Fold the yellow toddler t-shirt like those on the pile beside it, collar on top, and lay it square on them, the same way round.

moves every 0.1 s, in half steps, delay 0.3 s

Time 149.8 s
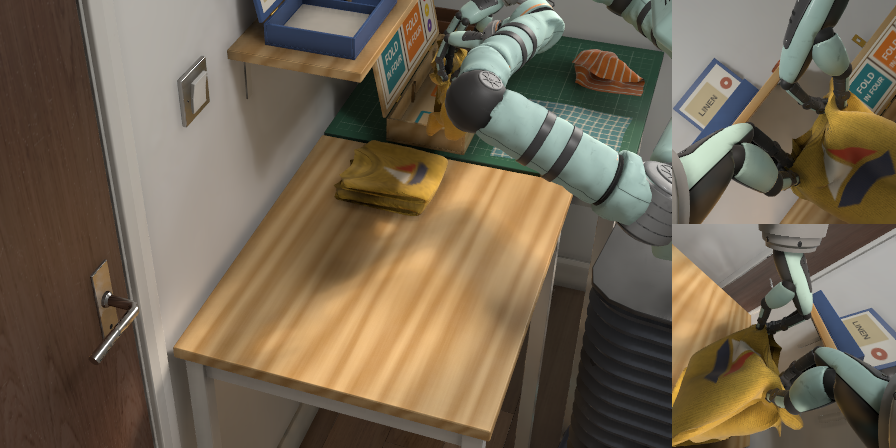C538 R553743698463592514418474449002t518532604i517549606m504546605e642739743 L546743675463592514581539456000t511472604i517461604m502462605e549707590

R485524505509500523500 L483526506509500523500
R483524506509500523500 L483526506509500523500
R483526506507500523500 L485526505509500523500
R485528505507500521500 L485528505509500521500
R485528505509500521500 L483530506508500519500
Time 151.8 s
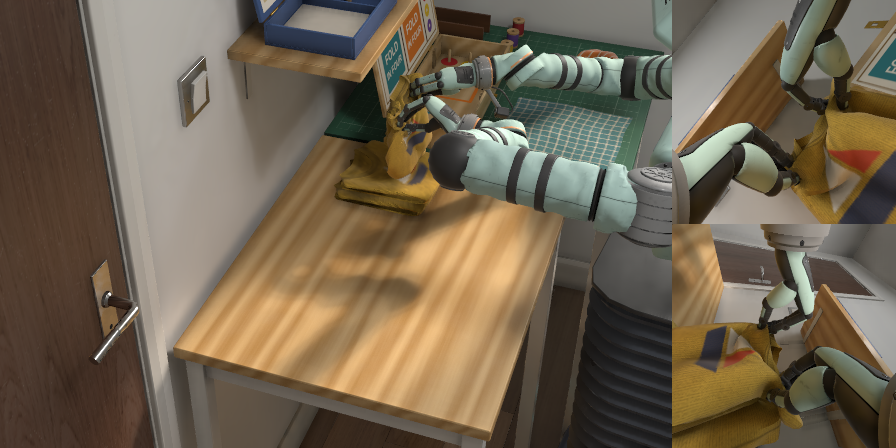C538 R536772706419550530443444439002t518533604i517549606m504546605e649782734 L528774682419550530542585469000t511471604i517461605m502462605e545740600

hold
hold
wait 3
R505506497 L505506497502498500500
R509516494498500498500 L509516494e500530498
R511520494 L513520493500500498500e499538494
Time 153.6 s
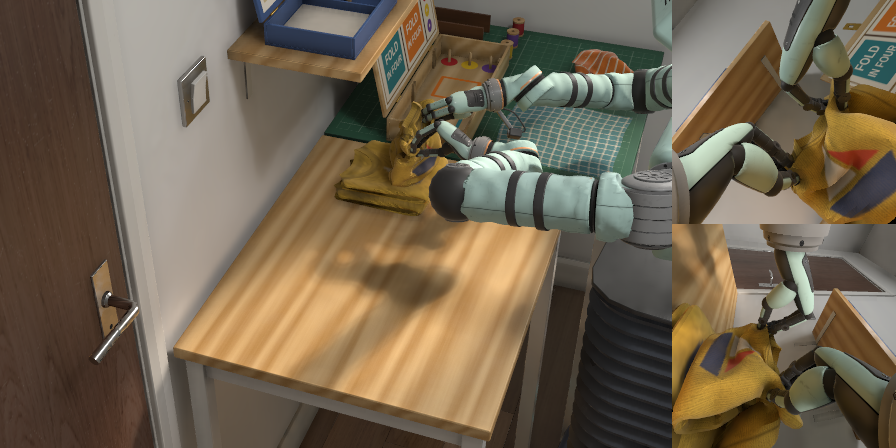C538 R544786702424559528438448442002t518533604i517549606m504546605e657788732 L537787679424559528550580467000t511471604i517461605m502462605e546756598

R535516484495500485500 L537516484495500487500
R535516484495500485500 L537516484495500485500
R536518486495500485500 L536516486495500485500
R534518486495500485500 L534518486495500487500
R532516485495500485500 L534518486495500487500e515542493
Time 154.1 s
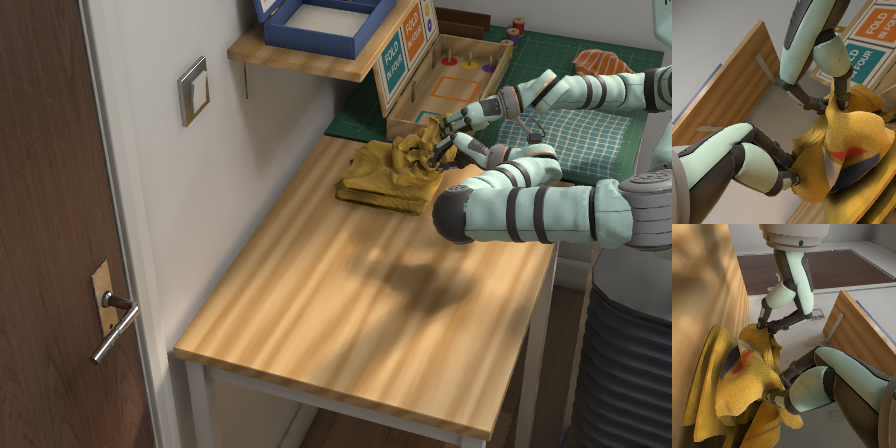C538 R553791699432568526432453444002t518533604i517549606m504546605e663787734 L546792675431568525559572464000t511471604i517461605m502462605e547766596

R532518485495500485500 L532516487495500485500
R530518487495498485500 L530516487495500485500
R528516488495498485500 L530516487495500485500
R526514488495500485500 L528514488495500485500
R524514489495500485500 L524514489495500487500
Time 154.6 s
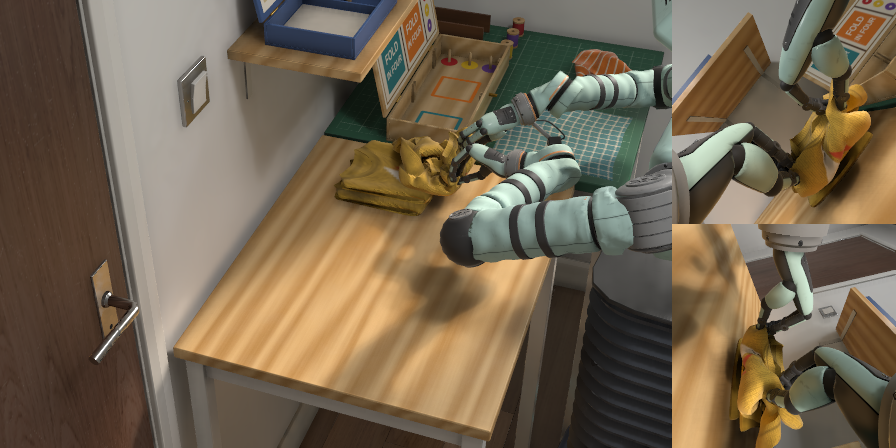C538 R562797695442578522426460447002t518533604i517549606m504546605e667786735 L555798672442579521568561460000t511471604i517461605m502462605e551776594

R522514489495500487500 L524514489495500487500
R521512491495500487500 L522512489495500487500e510514498
R521512491497500486500 L521510491495500489500e506510499
R519508492497500488500 L519510492498500490500
R515506493496500491500 L515508493498500490500
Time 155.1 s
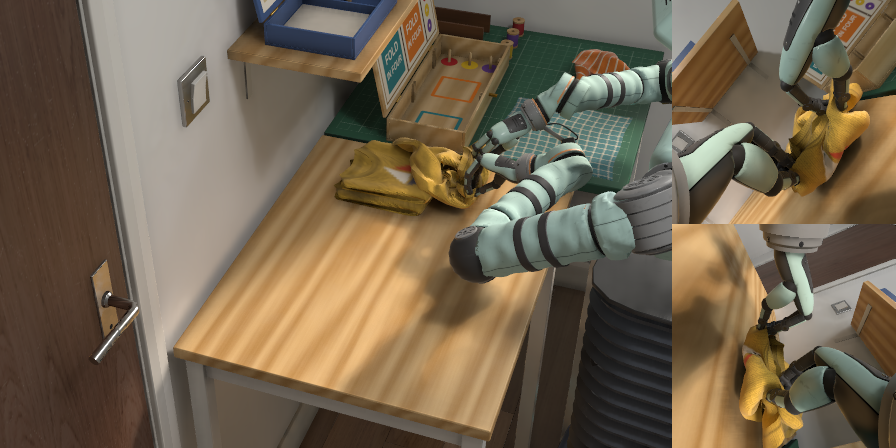C538 R570803693454587517421468448002t518533604i517549606m504546605e669784737 L563804669454587517576548457000t511471604i517461604m502462605e555783593

R507502494497500495500
L503498497
R502498498
hold
hold
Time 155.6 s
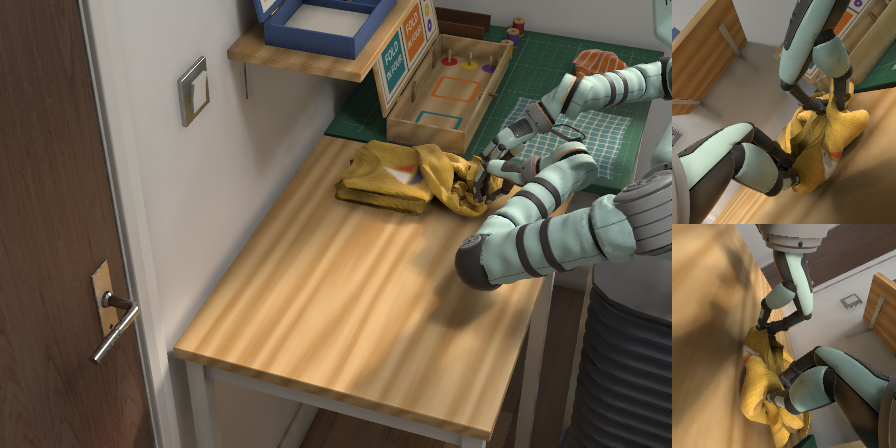C538 R573805692460591514418472449002t518533604i517549606m504546605e670783737 L566806668460590515579542456000t511471604i517461604m502462605e557785593

R500496498501500496500 L501498496497500497500t504477491i498514493m502506496
R500496498501500494500t497512495i500493497m499501499 L501498494496500493500t503486495i499505497m501499498
R502496500498500492500t496494499i501506499m499512500 L499496494496500491500t502502500i500487502m500485501
R502496500496500491500t495482500i501515500m499518501 L499496496496500491500t501514500i500476501m500478501
R500496500495500489500t496479500i501516500m500517501 L501496496498500490500t501518500i500478500m501476500
R500496500495500489500t498483500i500513500 L501494496497500488500i500483499
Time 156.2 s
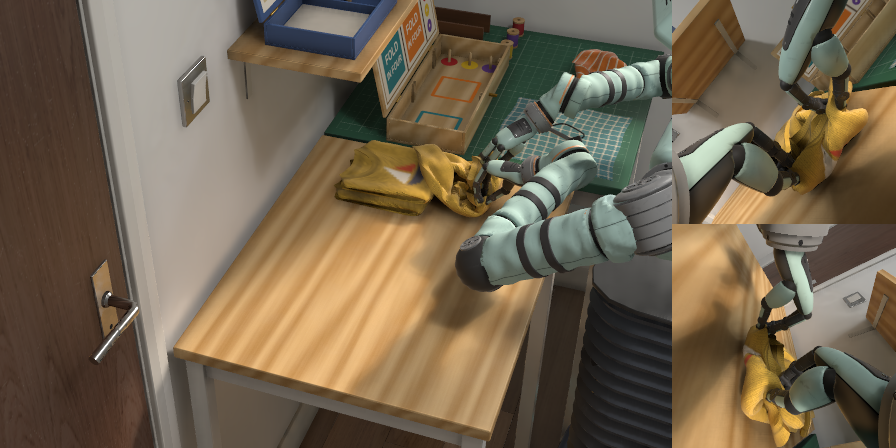C538 R573805692464592514417475449005t517532604i517550605m504549604e668781738 L566806668464592513581538455000t512470604i517458605m503457605e557786592

R500496500495500489500t499492500i500505500 L499496496495500489500t500507500i500492499m501492499e494492499
R500498500497500486500t500498500 L500496498495500489500i500497500m500498500
R500496500497500486500 L500494498495500487500
R502496500495500489500 L499496496495500487500
R502496500495500489500 L501496496495500489500
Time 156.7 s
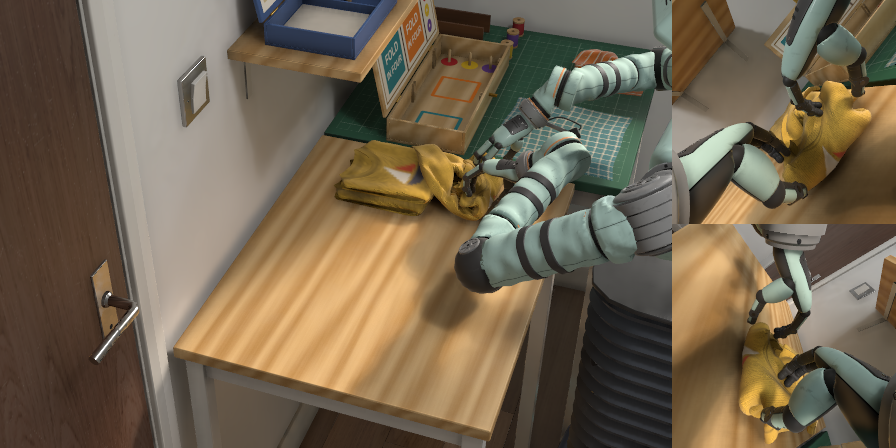C538 R573805692473596510415481450041t513512604i518566605m504566605e664777740 L566806667473596510584528454040t513487604i517434605m503434605e556785592

R500496498495500489500 L501496496497500488500
R500496498495500489500 L499496496497500488500
R500498500496500491500 L499496496496500491500
R500498500498500492500 L500496498496500493500
R502496500498500492500 L500496498499500494500
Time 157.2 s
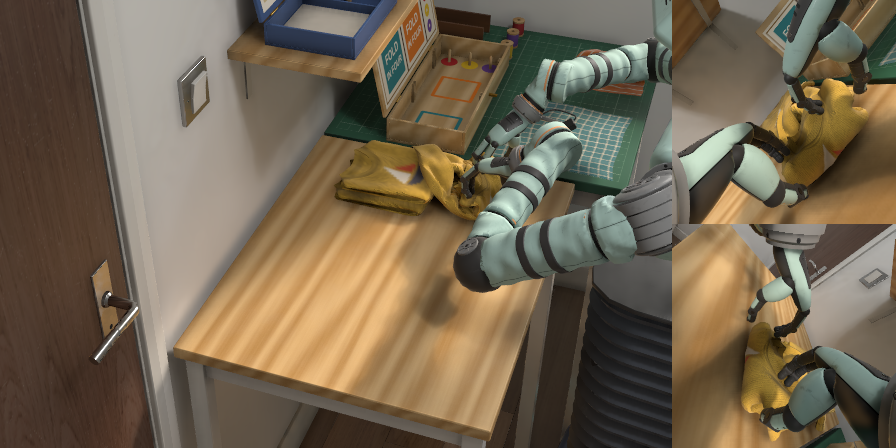C538 R574805693484599506414489451041t513513604i518566605m504566605e661773741 L566806667485599506587516453041t513488604i517434605m503434605e556785591

L501496496499500496500
hold
L502496498
hold
R500498498
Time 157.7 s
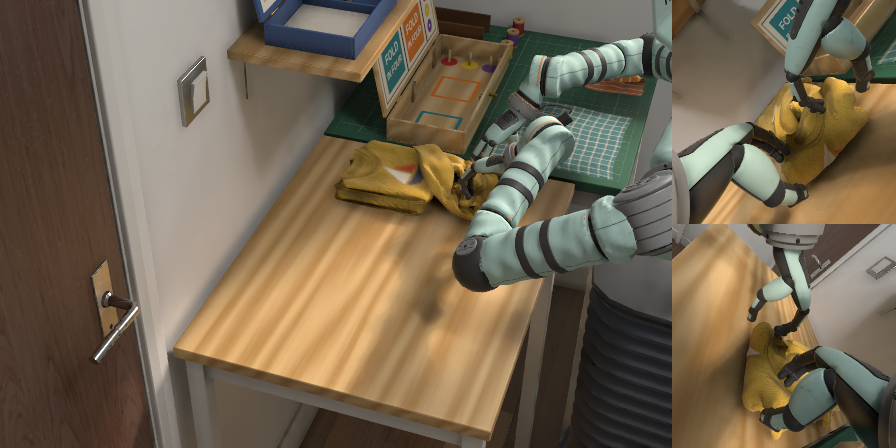C538 R574805693490599504413494451041t513513604i518566605m504566605e659771742 L566806667491600503588510453041t513488604i517434605m503434605e555785591

R500504502497500495500 L502502502499500496500
R501508504496500491500 L501506506496500491500
R503510505495500487500 L502508508495500487500
R503510505495500487500 L502508508497500486500
R501506504495500487500 L503506503497500486500
R502502502495500487500 L504502499497500486500
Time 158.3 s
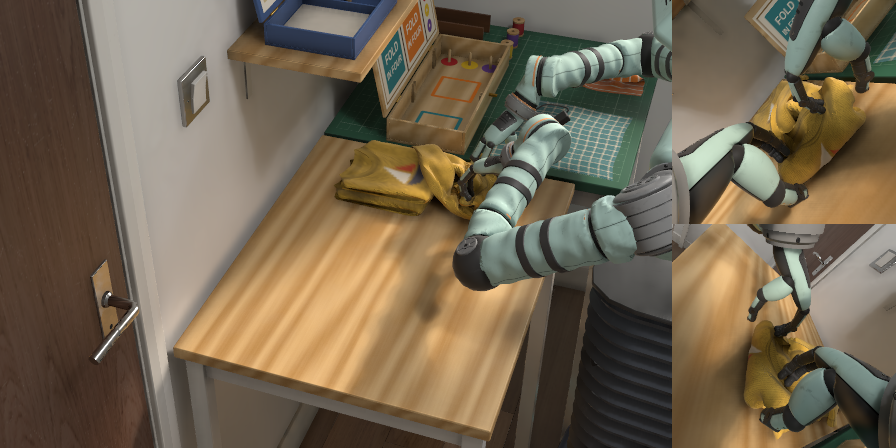C538 R574808694497600501413498451041t513513604i518566605m504566605e659771742 L566807668497600500588503453041t513488604i517434605m503434605e556784592

R508500498495500489500 L507500496497502488500
R513500495495500489500 L513500493495504489500
R519500492495500489500 L521500491495504489500
R525500491498500490500 L526498488498504490500
R528500490498500490500 L532498487498504490500
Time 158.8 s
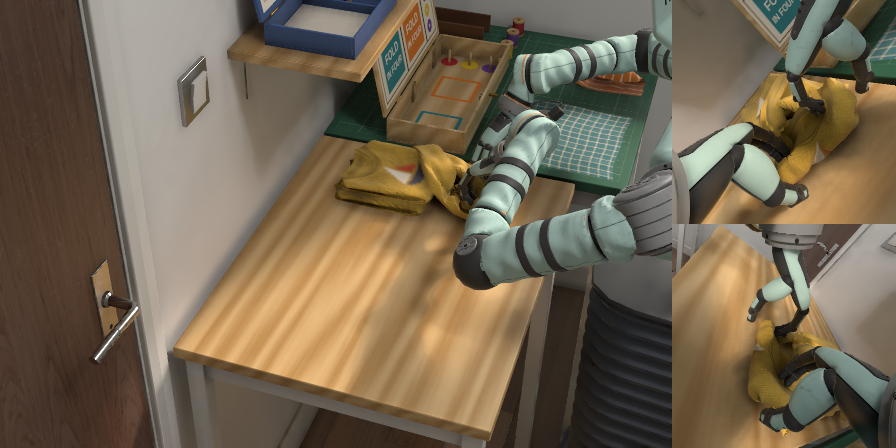C538 R576809694508600496413505451041t513513604i518566605m504566605e657769742 L568809668509600497587491452041t513488604i517434605m503434605e556784592

R532500487495500489500 L534500486498506490500
R532500487495500489500m500499499 L532500487498506490500
R530500487496498491500 L530498485495506489500
R530500487498498490500 L532500485495506489500
R532498485497500488500 L532500487497506488500
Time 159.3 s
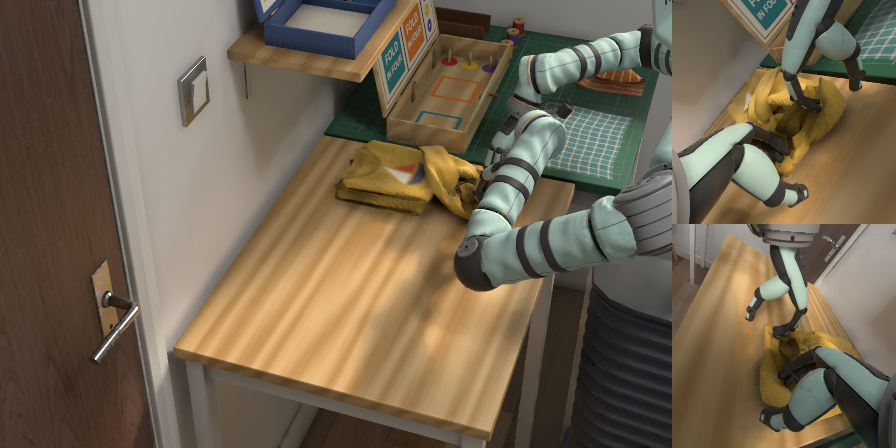C538 R584810692518598493414512451041t513513604i518566605m504566605e659767744 L576810665518598494583482448041t513488604i517434605m503434605e556785592

R533498484495500489500m500501501 L532500487499508488500
R533500484495500489500 L532500485500508490500
R530500487496500491500 L530500485498506490500
R525500491498500492500 L524498487498506490500
R517498492499500494500 L516498490500506492500
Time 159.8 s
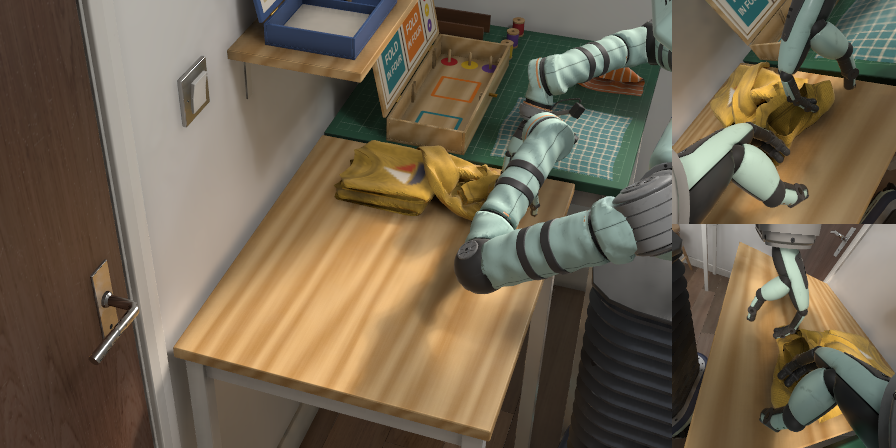C538 R593810688527596490416519450041t513513604i518566605m504566605e662765744 L585811662527596490577472443041t513488604i517434605m503434605e556786591

R511496494499500494500 L508496492501506494500
R505492497 L505490493501506496500
R502484500497500497500 L505484493
R502478502 L502478491500504498500
R504474501500500498500 L502474491500504498500
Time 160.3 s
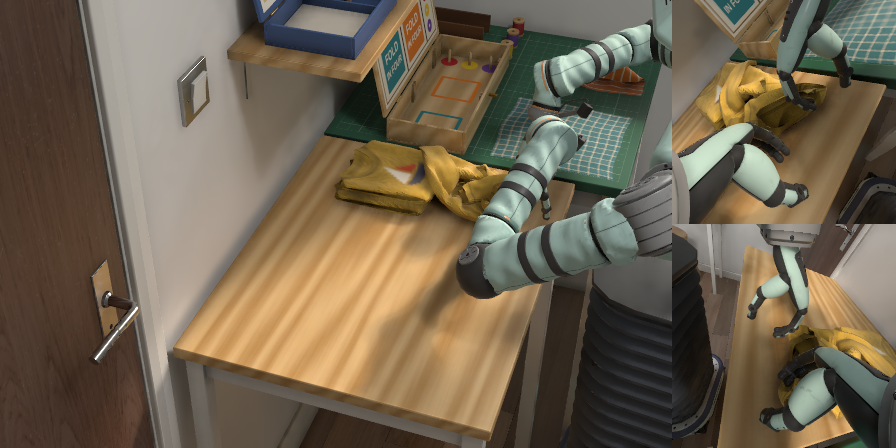C538 R597810687533594488417522449041t513513604i518566605m504566605e663764745 L589810660533594488572467439041t513488604i517434605m503434605e557787590

R504470501 L500470492502504498500e492486500
R503468503500500498500 L500468492e492486500
R503468503 L500470490500502498500
R502470502500500498500 L500472490500502498500
R502472502 L500472492
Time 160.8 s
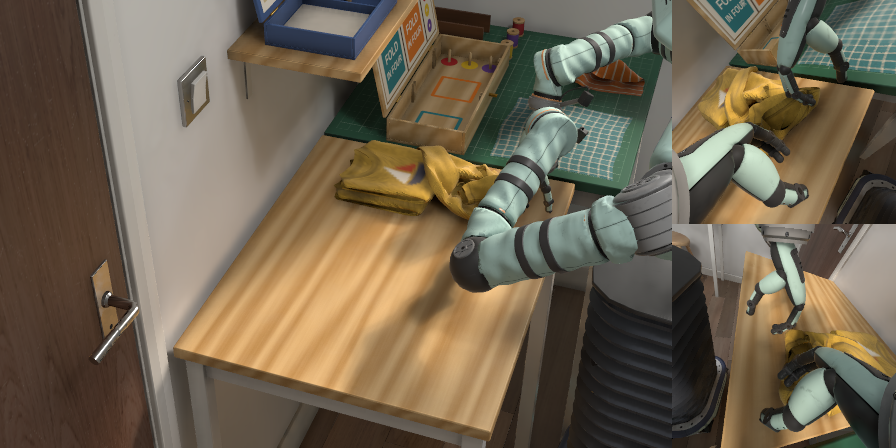C538 R598804688534593487417523449041t513513604i518566605m504566605e663759746 L589803658534593488569466436041t513488604i517434605m503434605e554782590

R502476502e500494502 L499474494500502500500
R502484500 L499484496
hold
hold
hold
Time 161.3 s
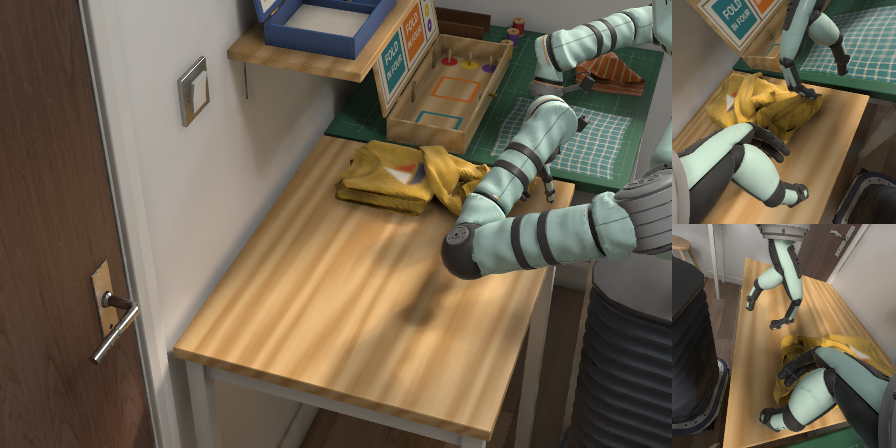C538 R598798689535593487417524449041t513513604i518566605m504566605e663755747 L589798657534593487568466435041t513488604i517434605m503434605e550776590

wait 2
R500490500502504502500 L494484499502504502500
R498484500504508501500 L488474503505506503500
R496478501506510501500 L482468504508508507500
R495476503506512501500 L479464505508510507500e498496498
R493476504507516503500 L477464505506510507500e498498500
R493476504507516503500 L473466508508512508500
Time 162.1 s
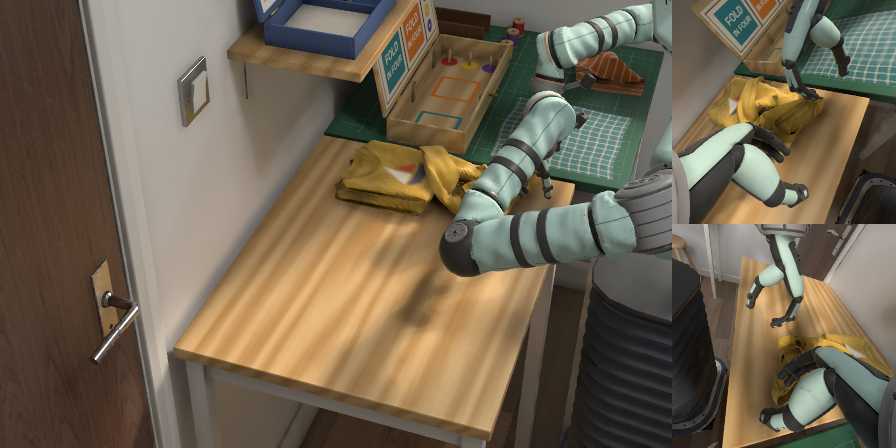C538 R598795690534593488415525454041t513513604i518566605m504566605e663753747 L586793658531594488566470432041t513488604i517434605m503434605e549774590

R491478504509516502500 L470470511508514508500
R489478505509520502500 L466474512508516508500
R487480505509520504500 L465478516508516508500
R487482507509520504500 L465480520508516508500e517526511
R485484507507522505500 L466480524508518508500e522528516
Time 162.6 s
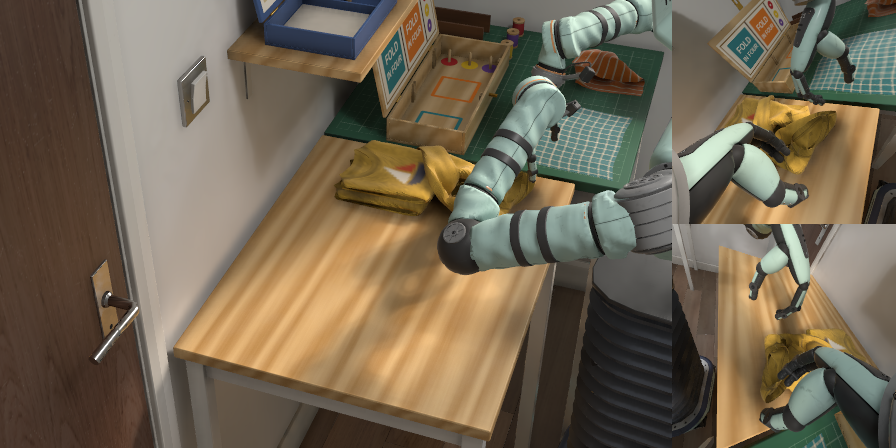C538 R595790691531595489409526468041t513513604i518566605m504566605e662748748 L579786660524597491560478423041t513488604i517434605m503434605e549775590

R483486508507522505500 L467482526506518509500e523526520
R483488508507520505500 L465486528506518509500
R483488506507520505500 L468490530506516509500
R483490506507518505500 L470490529506516509500
R485492505507518505500 L471492529506516507500
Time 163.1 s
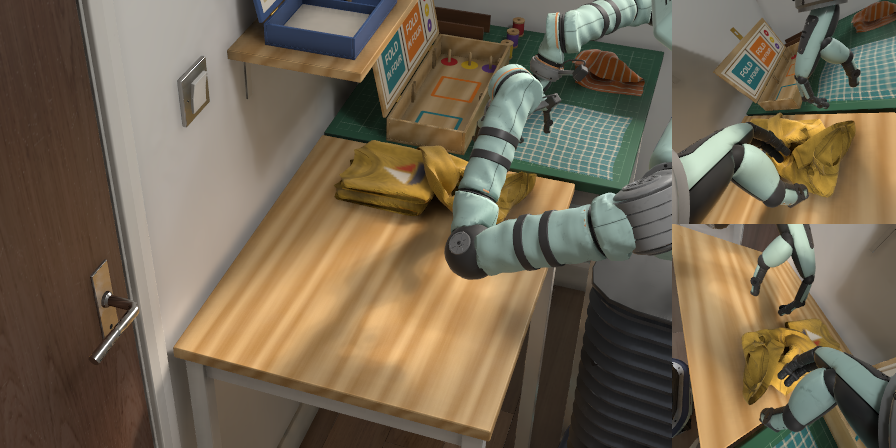C538 R591787694525596490404524489041t513513604i518566605m504566605e660745747 L569781667516599494547487413041t513488604i517434605m503434605e554780594

R487494505507516505500 L477494526506514507500
R488494503507512503500 L482494520505510505500
R494496501502508502500 L490496510503506503500
R498496498 L496496501502502502500
Le507508503
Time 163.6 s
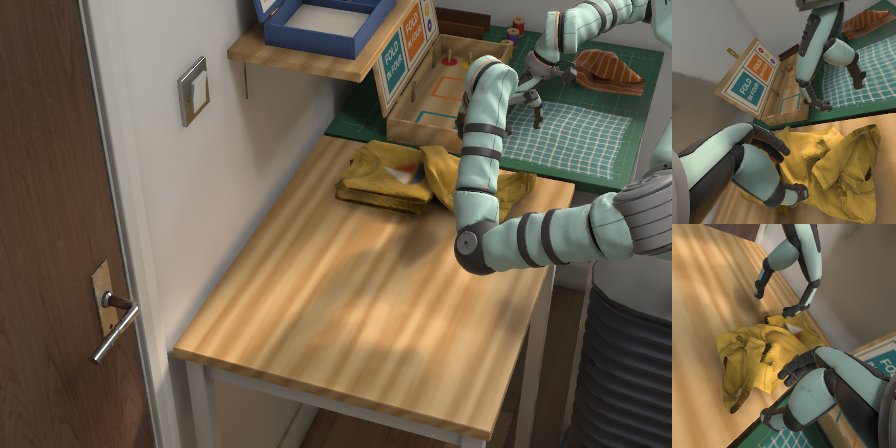C538 R586785696520598492402521506041t513513604i518566605m504566605e656743747 L560780676509599496534493406041t513488604i517434605m503434605e558782600

hold
hold
R498500500502504500500t500503500i500497500m500497500 L495498503500502502500t500496500i500503500m500503500
R493502504504508499500t500505500i500495500m500495500 L486500511500506502500t500494500i500505500m500505500e494490501
R489504505504512499500t500501500i500499500m500499500 L481500516500508502500m500505500e488484501
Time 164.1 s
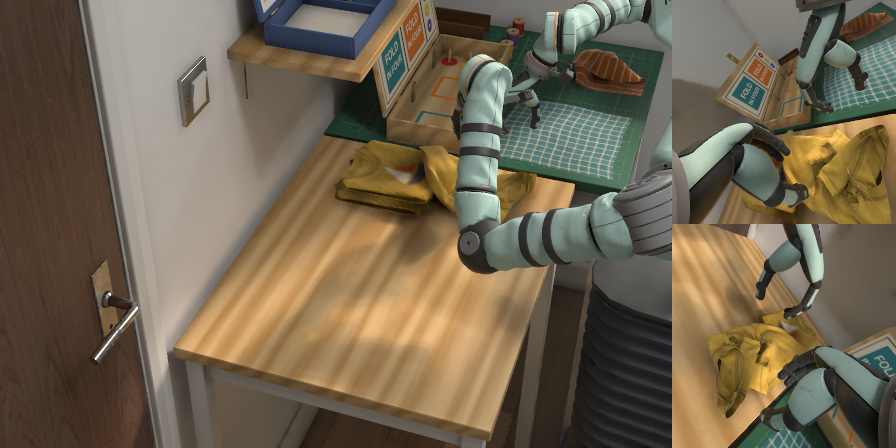C538 R585785697519598492402520509041t513513604i518566605m504566605e656743747 L559780677509600497533495406041t513488604i517434605m503434605e558783600

R489506505502514502500t500507499i500496499m500498499 L478502519502508502500t500498500i500501500m500501500e495488505
R489508505502514502500t500501500i500498500m500498500 L476504524503510503500t500491498i500505499m500503499e502494510
R489508506504514501500t500504500i500496500m500497500 L477504526503512503500t500499500i500501500m500501500e498488509
R489510506506516501500t501511498i500492499m500495499 L475508526503512503500t501491498i500506499m500504499e491482504
R487512505504516499500t500502500i500499500m500499500 L473510526503512503500t500503501i500499501m500500501e495484507
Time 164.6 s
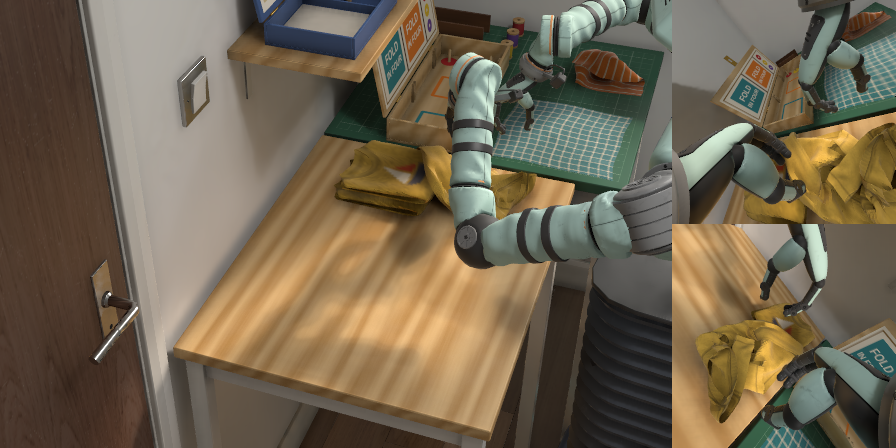C538 R583787698519598493404520519032t513517604i518562605m504563605e653744746 L554781682507600497527495404031t513482604i517439605m503439605e557779602

R487514505504516499500t500498500i500502500 L475510526503512503500e503490514
R489514505504516501500 L477512527503514503500m500499500e499486513
R493516504504514501500t500496501m500501500 L477512527503514503500e494480510
R492516502502514502500 L479514525503512503500e498480511
R492516502502512502500 L481516525503512503500e499480513
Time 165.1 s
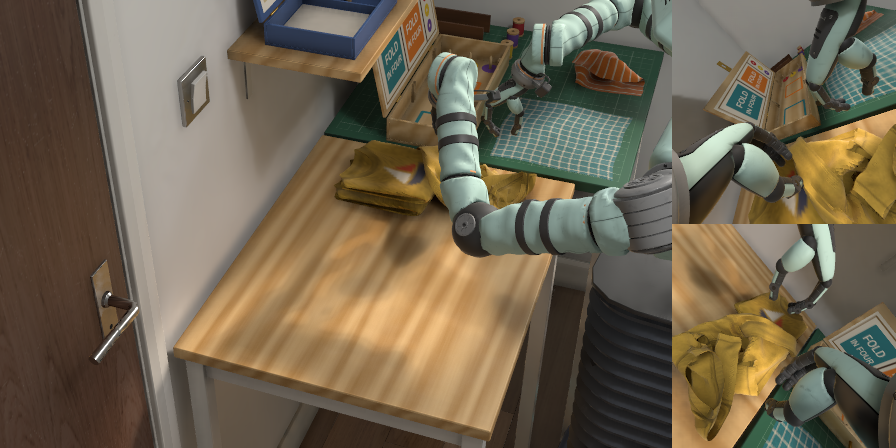C538 R579791701518598494408519533026t513521604i518559605m504560605e649745745 L547785690504600498515497401027t513480604i517441606m503440606e556775605

R494516501504512501500 L485518524503512503500e497478513
R494516501504510499500 L484518522502512502500e496478511
R494514501502508500500 L485516518502512502500e499478513
R498514498500508502500 L489514515502510502500e503486514
R500510498502506502500 L492510512502506502500e507492515
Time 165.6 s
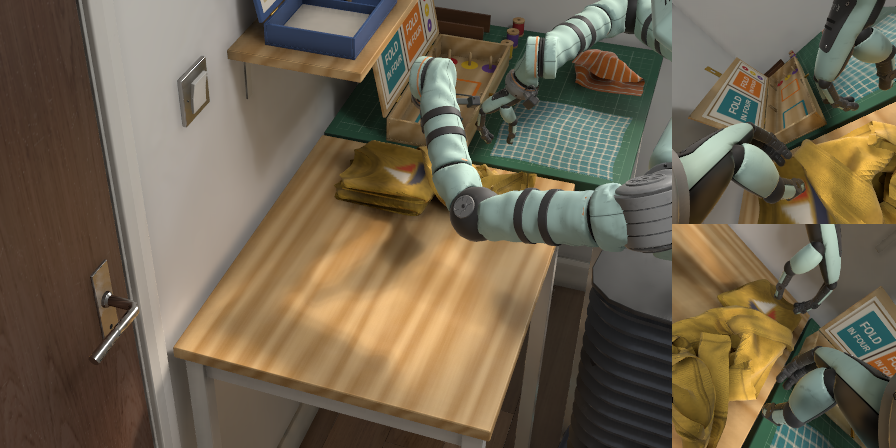C538 R577797702517598494413518545030t513518605i518560605m504560605e645748744 L541790698501600499503499400028t513481605i517440606m503440605e555769608

R500504498 L497506507502504502500
R500498498500502500500 L500500500
hold
hold
hold
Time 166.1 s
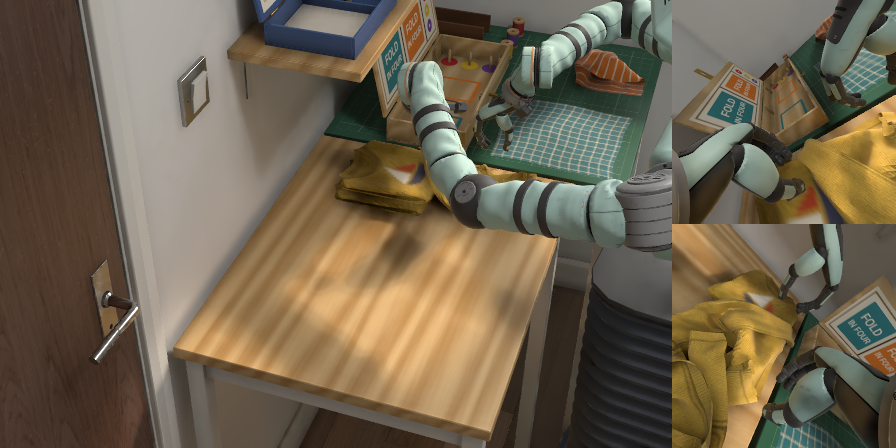C538 R576800703516598495415517550030t513518605i518560605m504560605e644750743 L539794702500600500496500400028t513481605i517440606m503440605e556767610

hold
R501504496500498502500 L503500497500498500500
R501510496503498505500 L506504499
R502514498504500507500 L506508501500498500500
R503516497502498508500 L509510502500496500500
R501518496502498508500 L509510502500496500500
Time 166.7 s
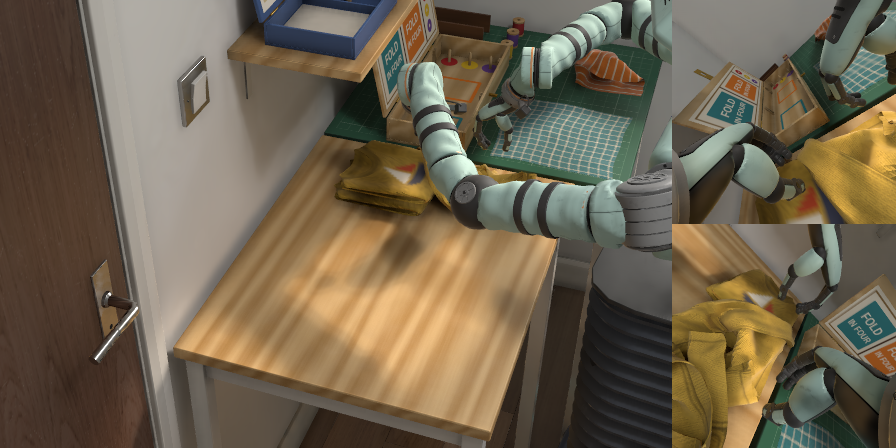C538 R575801702515599495415516550030t513518605i518560605m504560605e645751744 L539794702500600500497500400028t513481605i517440606m503440605e556767610

R501522496504498509500 L509510502500496500500
R501522496504498509500 L508512500500496500500
R502520498504498509500 L508512500
R502520498504498507500 L506512501500496500500
R503518495502498508500 L506510501
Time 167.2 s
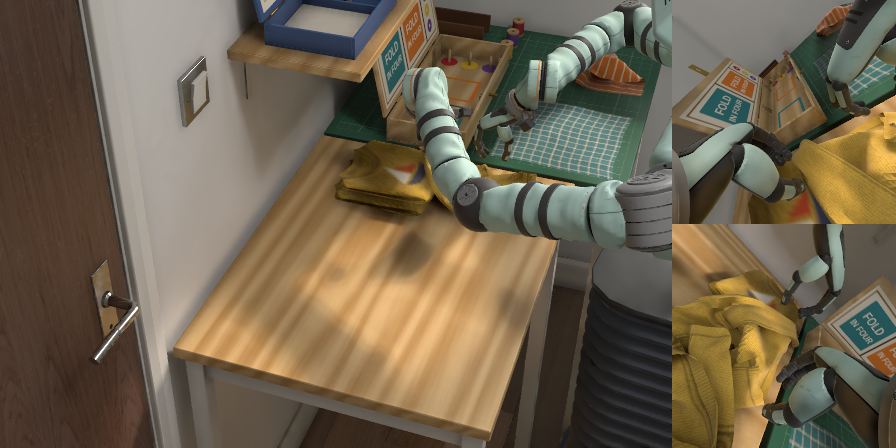C538 R575807702508600498413508549030t513518605i518560605m504560605e647756743 L541798703500600500500500400028t513481605i517440606m503440605e557769611

R503516495502498508500 L506508501500498502500
R502512498 L506506501500498502500
R502506498500500502500
hold
hold
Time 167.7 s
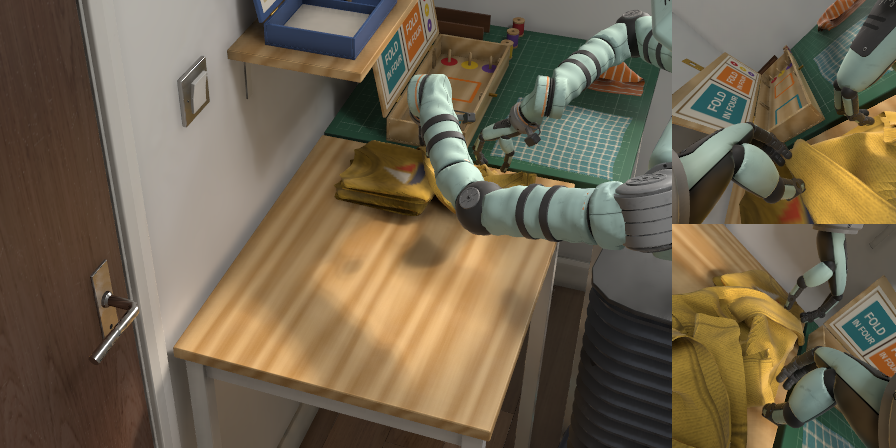C538 R575813702501600500412501547030t513518605i518560605m504560605e650761743 L542802704499600500503500400028t513481605i517440606m503440605e558771611

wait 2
L502498498
R500500498
R500502498 L501500496
R502502498
R502500498 L502498498
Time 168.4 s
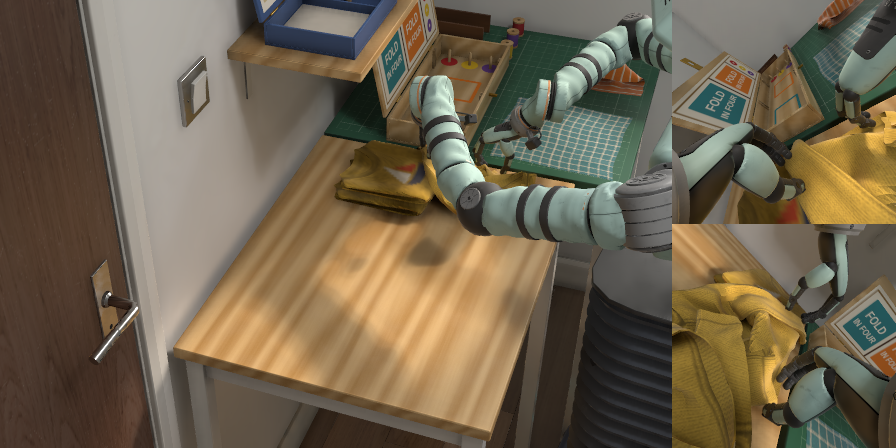C538 R575814702500600500412500547030t513518605i518560605m504560605e650762743 L543802705499600500503500400028t513481605i517440606m503440605e559771611

R502500498 L502498498
R502502498 L502500498
R502502498
R502502498
R499502496 L501498496
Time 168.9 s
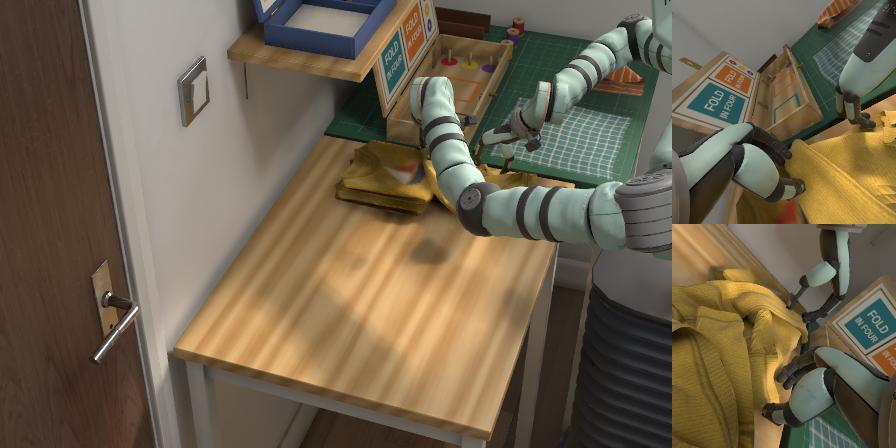C538 R575815702500600500412500547030t513518605i518560605m504560605e650762743 L542803705499600500503500400028t513481605i517440606m503440605e559771611

R499502496 L501500496
R502502498
R502504498 L502500498
R502502498m500501501 L502500498
Ri500501501 L502500498
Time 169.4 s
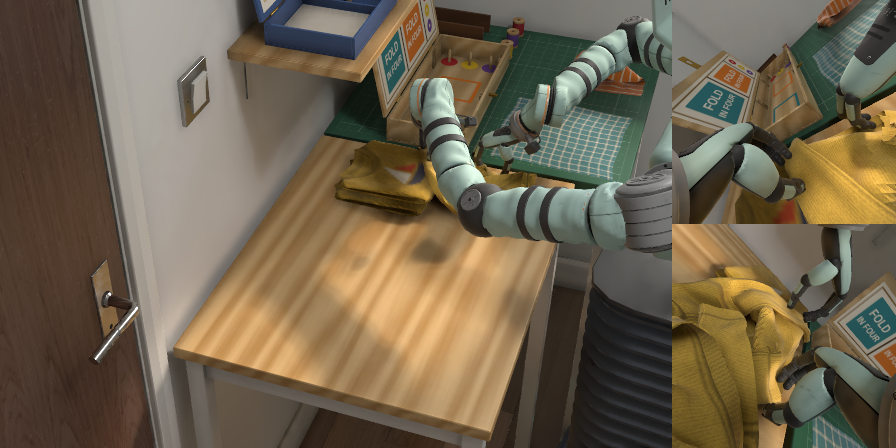C538 R575816702500600500412500547030t513518605i518560605m504560605e650763743 L543804704499600500503500400028t513481605i517440606m503440605e559772611

hold
hold
L502498498
hold
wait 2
Rm500502501 Lm500500501
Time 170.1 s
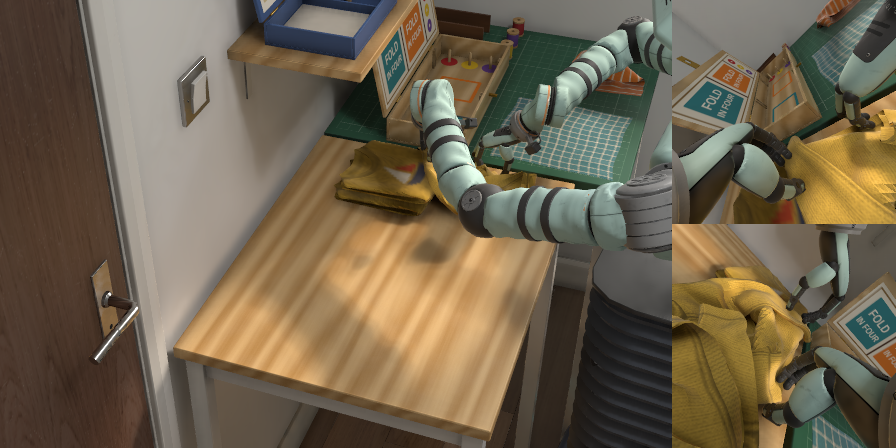C538 R575816702500600500412500547030t513518605i518560606m504560605e650763743 L543804704499600500503500400028t513481605i517440606m503440605e559772611

Ri500502500 L499498496
hold
L502500498
hold
L500500498
L500500498
L502500498
R502502498500500500500 L502500498m500500499
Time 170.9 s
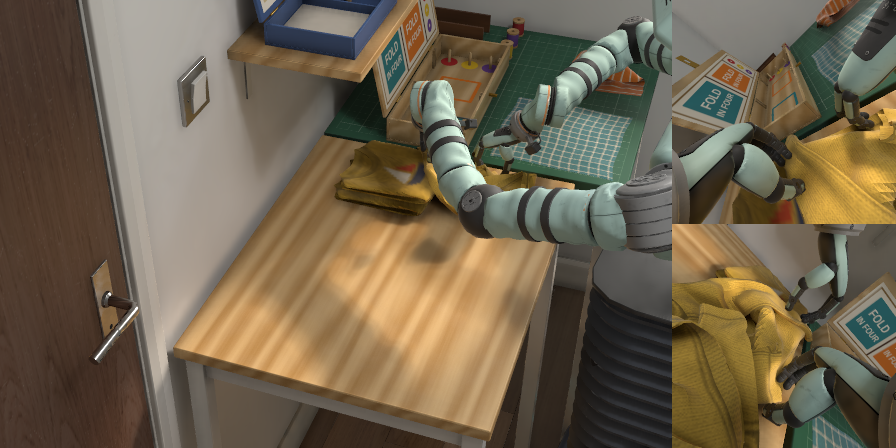C538 R575816702500600500412500547030t513518605i518561605m504560605e650763743 L543805704499600500503500400028t513481605i517440606m503441606e559772611

L500500498i500500499
L500500498
hold
L501502496i501500500
Lt500499500
L500500498m500499501
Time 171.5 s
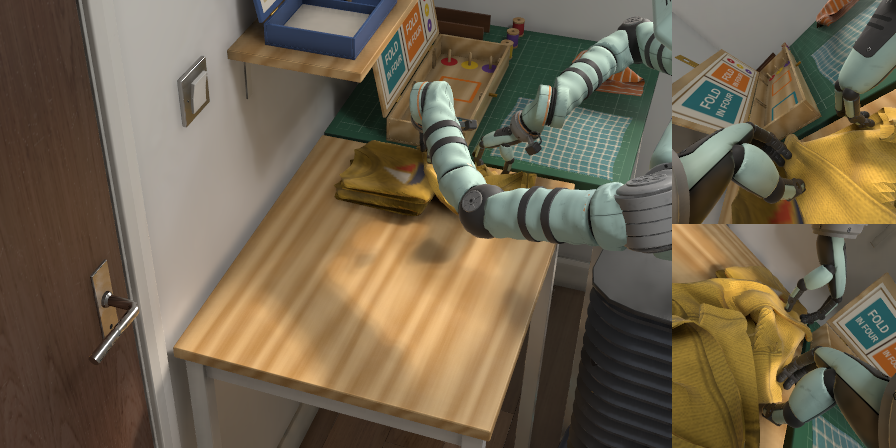C538 R575816702499600500412499547030t513518605i518561605m503561605e650763743 L543805704499600500503500400028t513481605i517440605m503441605e559772611

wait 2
Ri500501500 Li500500501
Rt500503500i500498500m500498501 Lt500496500i500501501m500503500
Rt500506500i500495500m500495500 Lt500494500i499504500m500505500
Li500506500m500506500
Rt500505500i500495500m500495500 L502502498t500494500i500506500m500506500
Rt500504500i500495500m500495500 Lt500494500i500506500m500506500
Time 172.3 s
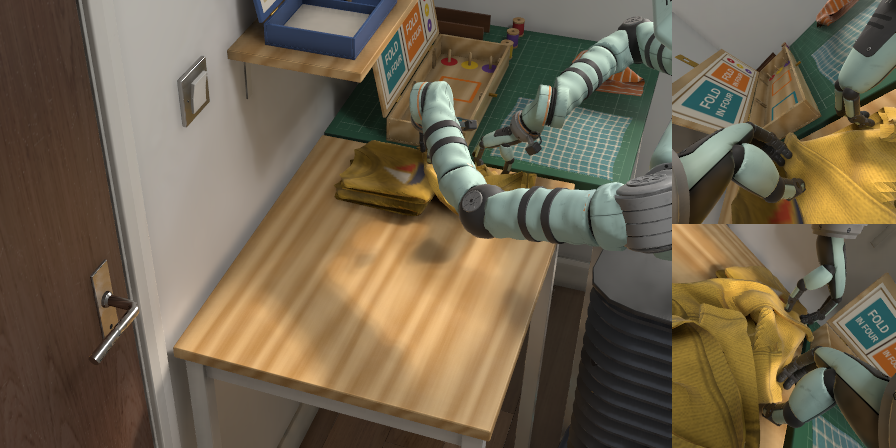C538 R575816702499600500412499547028t513519605i518560605m503560605e650763743 L543805704499600500503500400026t513480605i518441606m503441606e559772611

Rt500504500i500495500 Lt500494500i500507500m500506500
R502502500t500505500i500494500m500496500 Lt500493499i500508499m500506499
Rt500505500i500494500m500496500 Lt500492499i500508499m500506499
Rt500505500i500494500m500496501 L501502496i500509499m500506500
Rt500505500i500493500m500496501 L501500496t500494499m500505500
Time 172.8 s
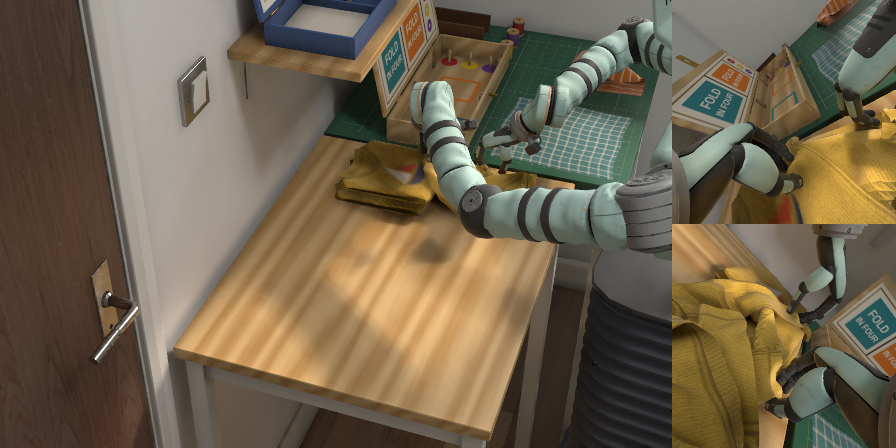C538 R575816702499600500412499547015t513526605i518554606m503553605e650763743 L543805705499600500503500400014t513475605i518446606m503450606e559772611

Rt500505500i500493499m500495500 Lt500494500i499508499m500505500
Rt500506500i500492499m500494500 L499502496i499508499m500506500
Rt500506500i500492499m500494500 Lt500494500
Rt500507499m500495500 Lt500493499i500504499m500503499
Rt500509498m500498499 Lt501487496i499508497m501505497
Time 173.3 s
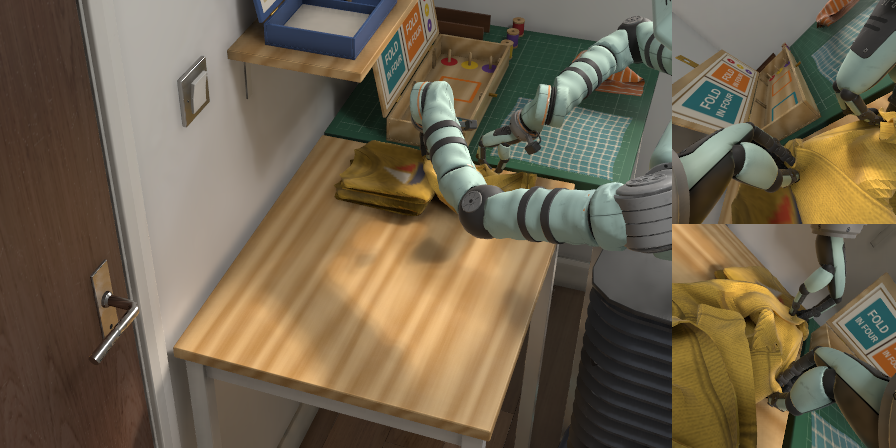C538 R575816702499600500412499547003t513532605i518547606m504547605e650763743 L543805704499600500503500400000t512469605i518454607m503457606e559772611

Rt501517494i499490496m500495497 L499500496t502480493i498513495m501508496
Rt502524491i498486494m500493496 Lt503475489i498518492m501510495
Rt503526489i498484493m501491496 L500502498
R502502498t503526490
hold
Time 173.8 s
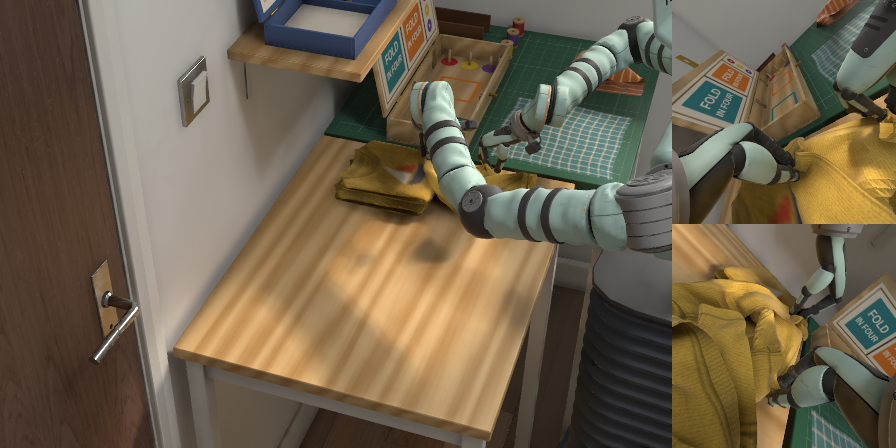C538 R575816702499600500412499547000t512532606i519543606m503545605e650763743 L543805704499600500503500400000t511467606i515455606m502459606e559772611

Rt503526490
hold
hold
L502502498
R502504498
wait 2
R500502498
L502504498
hold
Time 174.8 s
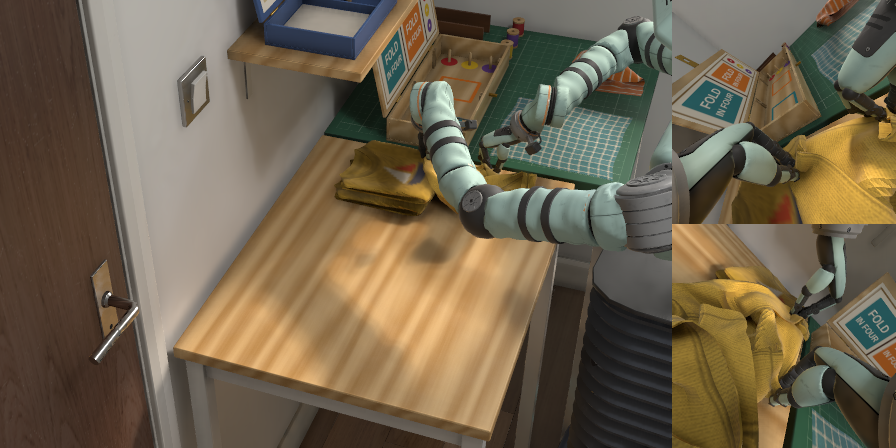C538 R575816702500600500412500547000t511533606i515544606m504544605e650763743 L543805704499600500503500400000t513467606i517456606m502461606e559772611

L501502496
hold
R502504500
hold
R502502498
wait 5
R500494498 L500496498
R500484498 L500488498500500498500
R500476498 L501482496
R502470498 L501476496
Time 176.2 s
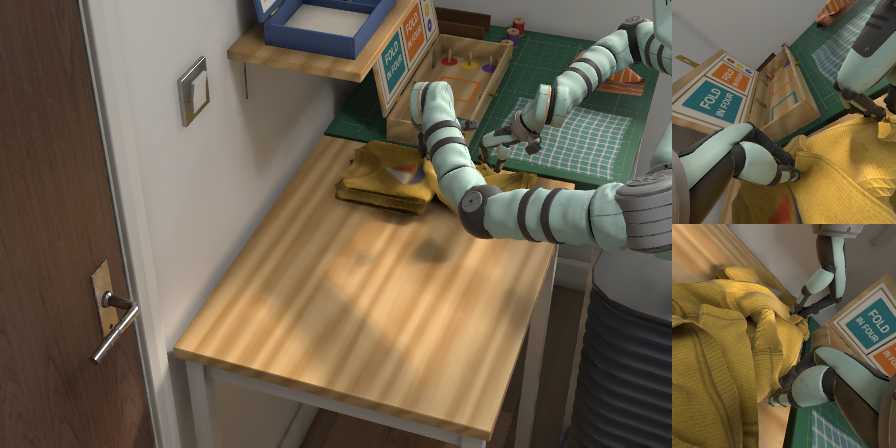C538 R575815702500600500412500547000t511533606i515544606m504544606e650763743 L543805704499600500503500400000t513467606i517456606m502461606e559772611

R500468498502500498500 L501474494
R498468498 L499474494
R494468499500498500500 L496476493502498500500
R492468500500496500500 L494478491500496500500
R490470500500494500500 L493478487500494500500
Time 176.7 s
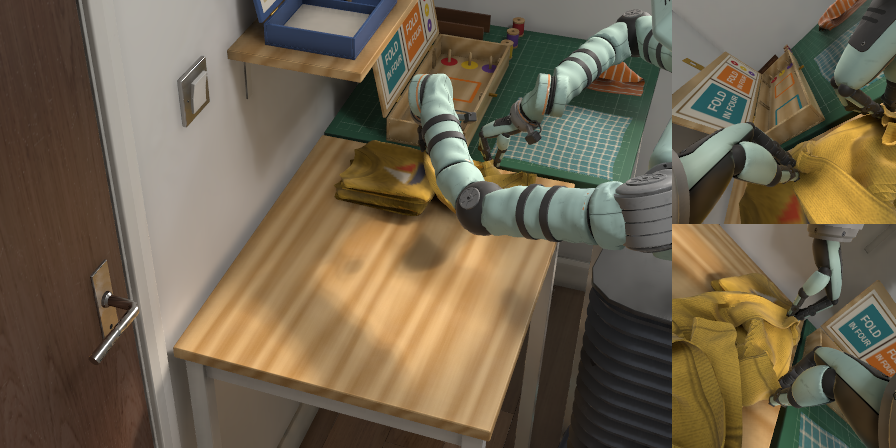C538 R575809702501600500412500547000t511533606i515544606m504544606e649759743 L542800704500600500503500400000t513467606i518456606m502461606e558770611

R488470503500490500500 L491478486500492500500
R488472503500488500500 L491482486500492500500
R488476503500490500500 L491484486500492500500
R488480501500490500500 L491488486500492500500
R488484501500492500500 L493490487500494500500
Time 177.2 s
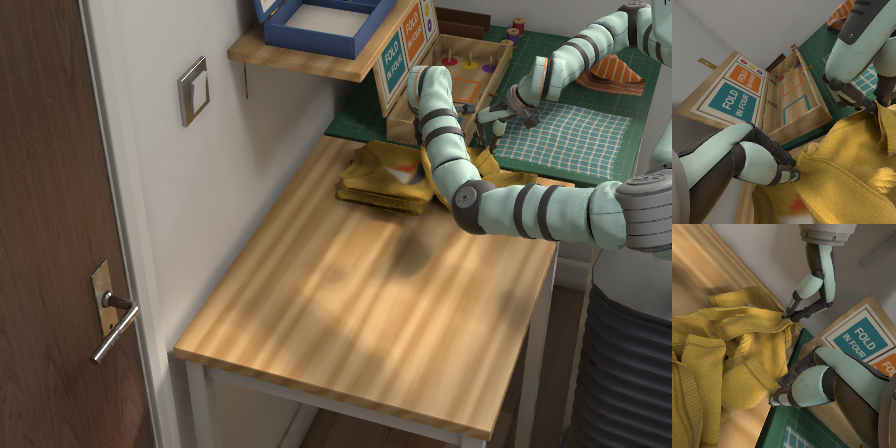C538 R572801703500600500409500540000t512533606i515544606m504544606e649754744 L540795702500600500509500400000t513467606i518456606m502461606e556769609

R494490499500496500500 L496492493
Lt502476490
hold
hold
hold
